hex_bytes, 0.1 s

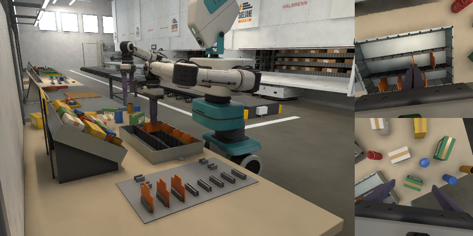R -283 222 1437, 0 100 0, 9 0 100, 128. L -112 317 1148, 0 100 0, -51 0 86, 2. Base. Camera 1259, 0 25 97, 100 -1 0

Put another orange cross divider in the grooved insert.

8008008008008008000008028008817FB7F4800FFE800800800
